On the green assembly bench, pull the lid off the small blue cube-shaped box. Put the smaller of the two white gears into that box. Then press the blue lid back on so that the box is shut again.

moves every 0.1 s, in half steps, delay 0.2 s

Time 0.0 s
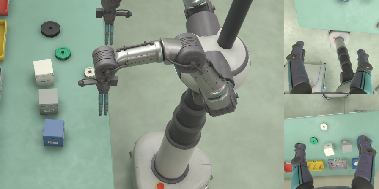C555 R503773498500600500510500401083t500450596i508549597m492549597e549722528 L502769429500600500490500599083t500550596i508451597m492451597e557724440

hold
R499504498500508500500 L498506501499500504500
R496510495499522498500 L497516503498500509500
R491520490496544495500 L491536505499502519500
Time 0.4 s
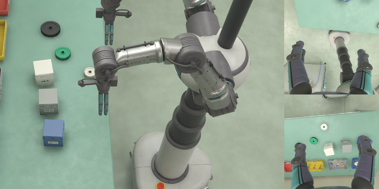C555 R503773498500600500510500400083t500450596i508549597m492549597e549722528 L502769429500600500490500599083t500550596i508451597m492451597e557724440

R487530485496566493500 L484558509499502532500
R484536482496578493500 L480576510497502540500
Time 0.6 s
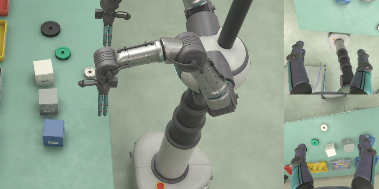C555 R503775497501600499499499400083t500450596i508549597m492549597e549723527 L501772429495600499490500599083t500550596i508451597m492451597e557724440

R484538482496584493500 L478584510496502545500
R484540482495586491500 L476588511497502549500
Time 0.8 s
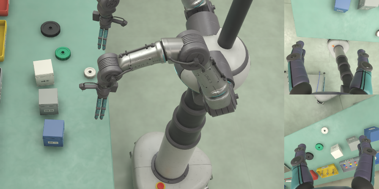C555 R501778495503600497472498404083t500450596i508549597m492549597e547724524 L499779430482598499491499600083t500550596i508451597m492451597e559723441

R482538480495586491500 L476590511497502549500
R482538480494586493500t500502500i500499500m500499500 L476588511497502549500
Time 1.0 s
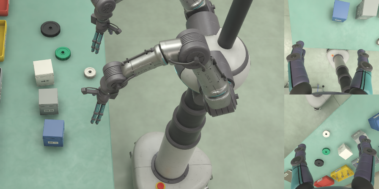C555 R499782493505600494444498417083t500450596i508549597m492549597e546726521 L496789432466594498492499600083t500550596i508451597m492451597e560722442

R484540480493586496500t500510504i500492503m500492503 L474588512497502549500
R486540481491586498500t500501500i500499500m500499500 L474588512495502549500
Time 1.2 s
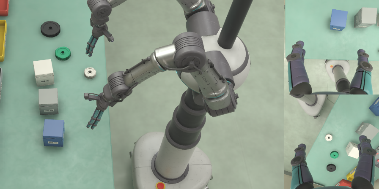C555 R497787491506599491421499439083t500450596i508549597m492549597e544728518 L494798433450587498493499600083t500550596i508451597m492451597e557724440

R484538482490586501500t500506501i500496501m500496501 L474588512495502549500e427584456
R484538482490586501500t500517502i500487502m500487502 L474588512497502549500e428604473
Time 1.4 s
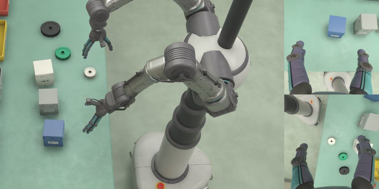C555 R496791489504599486405499468079t500455598i508546598m492546598e542729515 L491808434436577497494499600083t500550596i508451597m492451597e552728434

R484540482490586501500t500497499i500501499m500501499 L474588512498502551500
R486538481490584503500t500502500i500498500m500498500e497512482 L476582511497502547500
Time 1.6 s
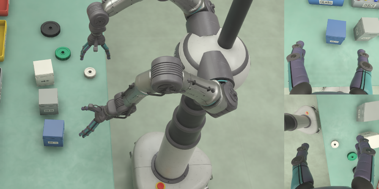C555 R494795487498598482400498499076t500457598i508544598m492544598e542730513 L488817435423564497495499600083t500550596i508451597m492451597e544736429

R486536481492580502500t500490497i500507498m500507498e493510491 L480574510497502540500
R490528486492564502500i500505498m500505498e493510491 L486556508498502530500
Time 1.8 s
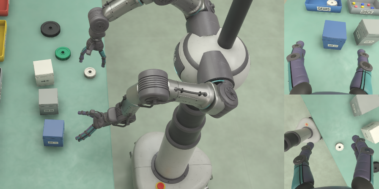C555 R492800484492598480405498531069t500460599i508541599m492541599e542732509 L485827437413550497496499600083t500550596i508451597m492451597e537749428

R493520490494544502500t500494498e495508491 L491536505499500519500
R498510494496524501500e498506494 L494518502499500511500
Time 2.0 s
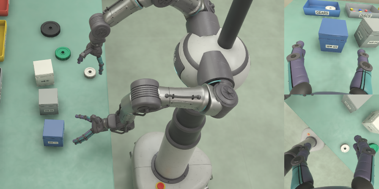C555 R490803483486597481417499556075t500457598i508543598m492543598e541733508 L483834438407537497497500600083t500550596i508451597m492451597e533762428

R499504498e499502498
R500500500500502500500
